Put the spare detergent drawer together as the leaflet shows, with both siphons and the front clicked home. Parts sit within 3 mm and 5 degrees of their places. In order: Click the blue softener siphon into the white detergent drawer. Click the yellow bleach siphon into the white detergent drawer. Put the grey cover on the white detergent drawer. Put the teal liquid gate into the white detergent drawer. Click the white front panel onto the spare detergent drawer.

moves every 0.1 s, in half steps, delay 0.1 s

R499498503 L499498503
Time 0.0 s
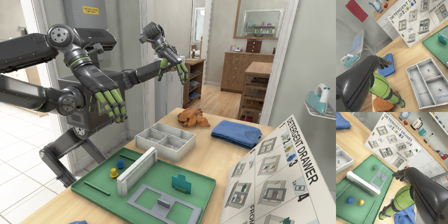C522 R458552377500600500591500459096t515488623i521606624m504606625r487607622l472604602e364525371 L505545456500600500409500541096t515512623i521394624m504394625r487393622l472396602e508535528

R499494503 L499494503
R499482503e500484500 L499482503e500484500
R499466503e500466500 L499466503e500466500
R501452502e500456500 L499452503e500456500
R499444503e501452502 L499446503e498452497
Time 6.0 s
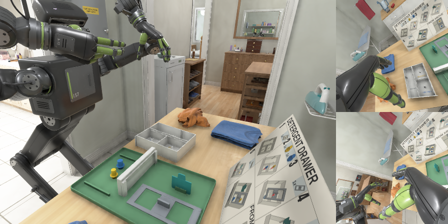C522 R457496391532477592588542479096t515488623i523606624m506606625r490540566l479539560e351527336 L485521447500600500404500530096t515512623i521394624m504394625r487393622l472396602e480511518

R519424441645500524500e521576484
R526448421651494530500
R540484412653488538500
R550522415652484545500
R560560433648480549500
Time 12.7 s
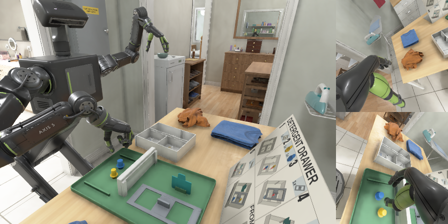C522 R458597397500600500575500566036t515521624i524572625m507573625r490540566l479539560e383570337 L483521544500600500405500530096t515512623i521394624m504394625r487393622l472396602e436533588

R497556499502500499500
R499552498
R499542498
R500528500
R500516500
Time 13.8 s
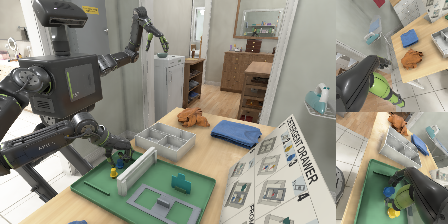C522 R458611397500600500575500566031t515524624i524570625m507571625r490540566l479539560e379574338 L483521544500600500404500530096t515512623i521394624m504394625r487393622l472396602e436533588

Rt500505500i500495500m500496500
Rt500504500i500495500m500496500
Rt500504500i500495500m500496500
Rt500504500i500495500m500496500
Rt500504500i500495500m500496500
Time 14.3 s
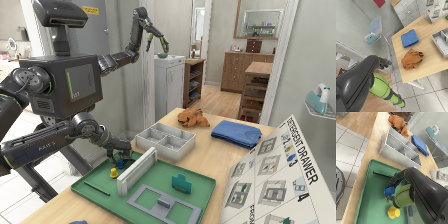C522 R458611397500600500575500566017t515531625i524562626m507564625r490540566l479539560e379574338 L483521544500600500404500530096t515512623i521394624m504394625r487393622l472396602e436533588

Rt500500499i500499500m500495500
Rt500504499i500498500m499499500
Rt501509498i499497499m499498499r500500498l500500499
Rt501511497i499496498r500500497l501500497
Rt501509497m500497498
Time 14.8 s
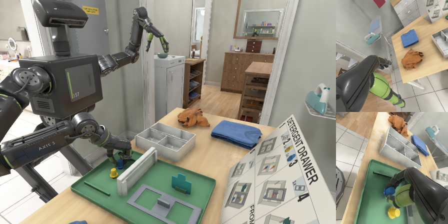C522 R458611397500600500575500566014t515533624i524561626m506563625r490540564l479539558e379574338 L483521544500600500404500530096t515512623i521394624m504394625r487393622l472396602e436533588

Rt501509498i499495498m500495498r500500497l501501497
R500488500i499494499r500500497l501500497
R498474501500502500500r500500497l500500498
R501458502500510500500r500500497l500500498
R505446506500518500500
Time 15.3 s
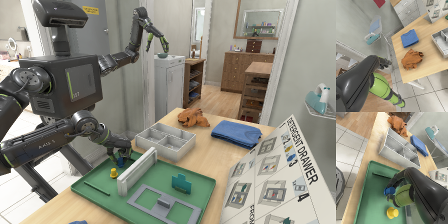C522 R458608398500600500576500565013t515533625i524560626m506562625r491540560l479539555e380573338 L483521544500600500404500530096t515512623i521394624m504394625r487393622l472396602e436533588

R512440519500528500500i499496499r500501497l500501498
R517440529500534500500
R521448536500534500500 L500498500
R525456539500534500500t500510497i499495498r499501499l500501499
R526464541500536500500t500511497i499494498m500495498
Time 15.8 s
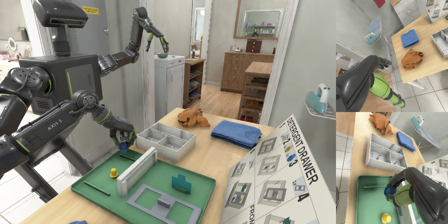C522 R462593404500600500591499542013t515533625i524560626m506562625r491541557l479540552e396575342 L483521544500600500404500530096t515512623i521394624m504394625r487393622l472396602e436533588

R524470542500536500500t500512496r499501499l500501499
R525474543500536500500m500494498r500501499
R526478545500536500500r500502499e588494551
R526482545500536500500e582482550
R526484545500536500500e579468547
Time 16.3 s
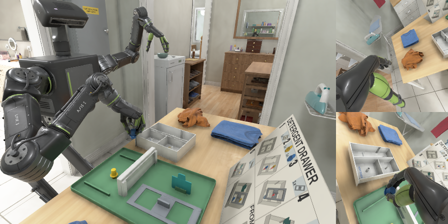C522 R470586416500600500600500509012t515534624i524560626m506562625r490543556l478542551e420574354 L483521544500600500404500530096t515512623i521394624m504394625r487393622l472396602e437534588

R527488547500536500500e574458547
R527494547500534500500e567450546
R527500547500534500500e561452552
R528506549500536500500e557452554
R529516551500536500500t501509497i499495498e553456563
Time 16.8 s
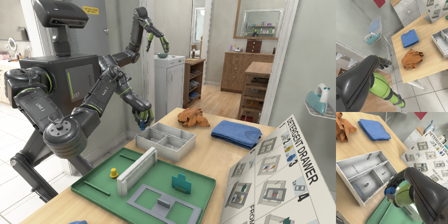C522 R478585430500600500597500475012t515534624i524560626m506562625r490543556l478542551e438562367 L483521544500600500405500530096t515512623i521394624m504394625r487393622l472396602e437533588

R527526547500534500500t501508498m500495498e544462558
R522536538499532498500t501509498e533480555
R514540527501528497500t501511497m500494498e522490543
R505536513502520499500t501510497m500495498e512492523
R501526502500512500500t501508497i499496499m500496498e506496511
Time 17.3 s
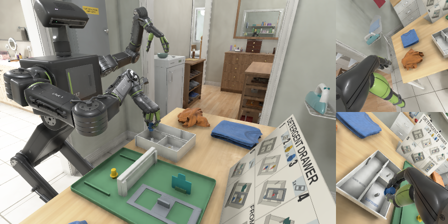C522 R484594440500600499585500448013t515533624i524559625m506562625r490543556l478542551e446556379 L483521544500600500404500530096t515512623i521394624m504394625r487393622l472396602e437533588

R499512498500506500500t501508498
R497502499
hold
hold
hold
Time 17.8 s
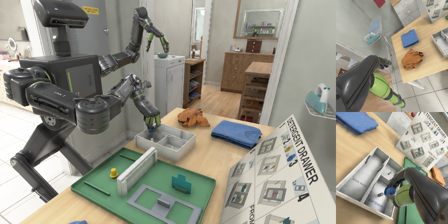C522 R484596440500600500583500445013t515533625i524560625m506562625r490543556l478542551e446556380 L483521544500600500404500530096t515512623i521394624m504394625r487393622l472396602e437533588

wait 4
R497508499501500497500e500500500
R496520500503500496500e499500498
R497526499e499500498
R499524498e500498500
R499520498e502492499
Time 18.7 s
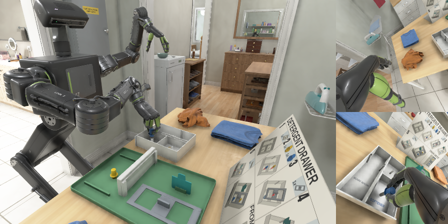C522 R484602440502600501583499445013t515533625i524560625m506562625r490543556l478542551e446556379 L483521544500600500405500530096t515512623i521394624m504394625r487393622l472396602e437533588

R497516499e503490501
R497508499e502496504
Re501498502
hold
hold
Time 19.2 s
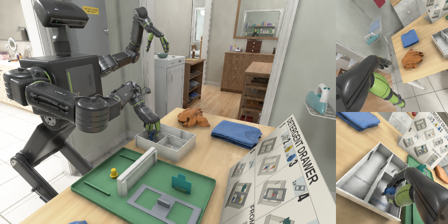C522 R484604440501600501583499445013t515533625i524560625m506562625r490543556l478542551e446555379 L483521544500600500405500530096t515512623i521394624m504394625r487393622l472396602e437533588

R497510499
R497520499
R497524499
R497522499
R497518499
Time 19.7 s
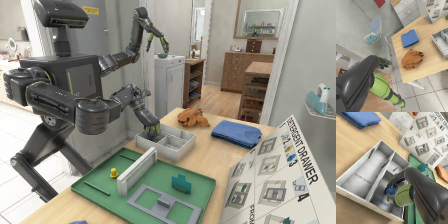C522 R484609440501600501583499445013t515533625i524560625m506562625r490543556l478542551e445558379 L483521544500600500404500530096t515512623i521394624m504394625r487393622l472396602e437533588

R499514498
R499514498
R496516497t500510497
R496516497t500511497i499495499m500496499
R496514497t500512496i499494498m500495498
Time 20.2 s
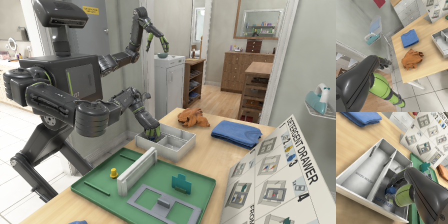C522 R485611441503600501583498445013t515533624i524559625m506562624r490543556l478542551e445559379 L483521544500600500404500530096t515512623i521394624m504394625r487393622l472396602e437533588

R496508497
R496502497
R496500497m500495499
hold
hold
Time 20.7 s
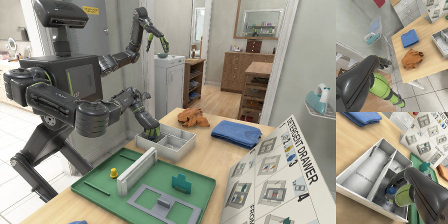C522 R484611441502600501583499445012t515533624i524559625m506562625r490543556l478542551e445559379 L483521544500600500404500530096t515512623i521394624m504394625r487393622l472396602e437533588

R498500496t500509498i499496499m500496499
R498498496t500503499i500499499m500499499
Rt500499500i500501500m500501500
R496494497t500497500i500503500m500503500
R497482499t500495500i500505500m500505500
R498468496500498500500t500492500i500510500m500509500r500498503l500499501e504478498
R493458486500490500500t500494500i499508500m500505500l501498505e497470481
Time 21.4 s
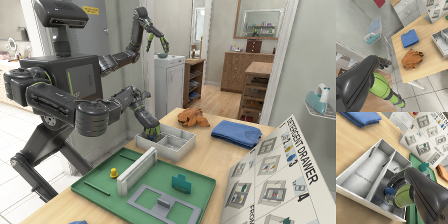C522 R484607440501600500584499445024t515527624i524566625m506568625r490543556l478541551e445557379 L483521544500600500405500530096t515512623i521394624m504394625r487393622l472396602e437533588

R485452472500480500500i499504500r500498507l500499504e485466454
R476456458500470500500r500500504l500499503
R472462451500464500500t500499500r500500503l500500502
R473466449500462500500r500500502
R473470449500462500500i500501500r500500502l501500502
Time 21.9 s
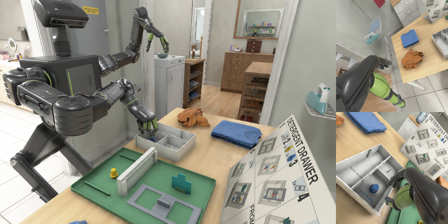C522 R479597430501600501595499470031t515524624i523570625m506570625r490541563l478540556e436549361 L483521544500600500405500530096t515512623i521394624m504394625r487393622l472396602e437533588

R474474450500462500500r500500502
R475476452500462500500r500500502l500500502
R475478452500462500500e426476437
R475480452500462500500r500499501e423478443
R475480452500462500500
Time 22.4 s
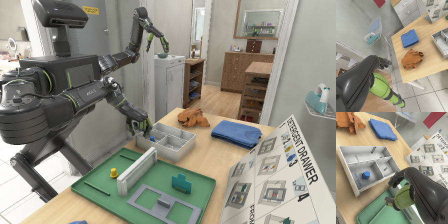C522 R472591417501600500600499506032t515524624i524571625m506570625r490541566l478540559e416544343 L483521544500600500404500530096t515512623i521394624m504394625r487393622l472396602e437534588

R473482453501462502500l501499501
R475484452501462502500
R477484451500462500500
R477486451500462500500
R474488450500460500500
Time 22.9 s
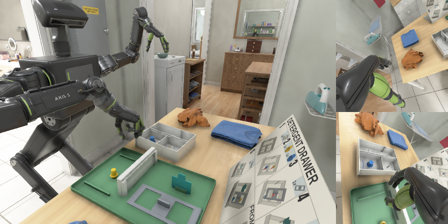C522 R465587404501600501591499541032t515523624i524571625m506570625r490540566l479539560e395542334 L483521544500600500405500530096t515512623i521394624m504394625r487393622l472396602e437534588

R473490449500460500500
R474494446498462501500
R473502444498462501500
R471510445500462500500
R474522450500464500500
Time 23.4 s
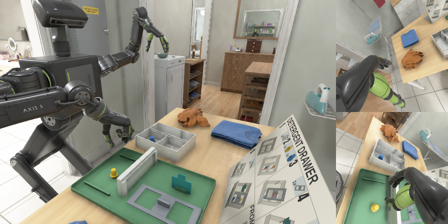C522 R457587389500600501569499573032t515523624i524571625m506570625r490540566l479539560e379543331 L483521544500600500405500530096t515512623i521394624m504394625r487393622l472396602e437534588

R480532461498468501500
R487534475498474501500
R494530488500482500500
R498516496
R500504500
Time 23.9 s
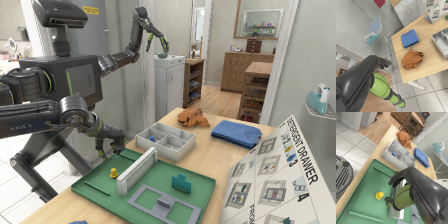C522 R455594384500600501555499583032t515523624i524571625m506570625r490540566l479539560e376545331 L483521544500600500404500530096t515512623i521394624m504394625r487393622l472396602e437534588

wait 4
R500500500
hold
hold
R500498500
hold
R500502500
R500516500
